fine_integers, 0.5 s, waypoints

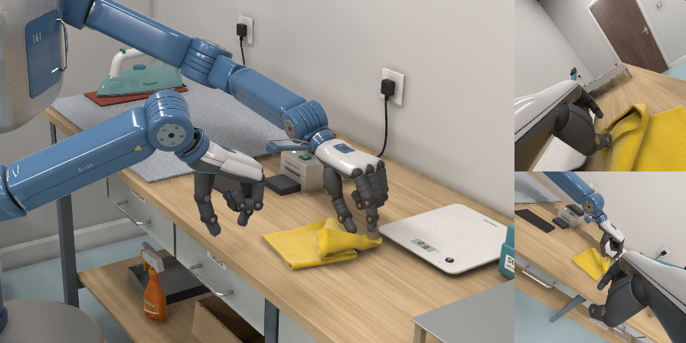R 743 -431 138, 3 5 -100, 70 71 6, 22, tips 21 36 177, 22 97 178, 9 62 106, -14 57 94, -31 56 85. L 981 -228 63, 33 -31 -89, -70 56 -45, 23, tips 21 -35 177, 22 -97 178, 9 -62 106, -14 -57 94, -30 -55 84. Camera 1087 -1848 861, -19 90 -39, 98 21 2
74269,-43104,13847,11786,28971,891,2222,2131,3589,17654,2158,9689,17784,917,6191,10553,-1394,5721,9401,-3054,5560,8467,98107,-22758,6252,-12471,26226,-6516,2314,2127,-3496,17672,2206,-9693,17798,915,-6187,10567,-1387,-5713,9352,-3048,-5543,8423

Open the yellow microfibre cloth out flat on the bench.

74228,-43076,13913,11786,28964,884,2214,2126,3582,17640,2157,9667,17779,857,6186,10555,-1442,5721,9401,-3015,5551,8505,89059,-23609,9785,-12288,27726,-3592,2265,2125,-3541,17671,2188,-9753,17797,908,-6180,10569,-1391,-5705,9308,-2987,-5547,8430
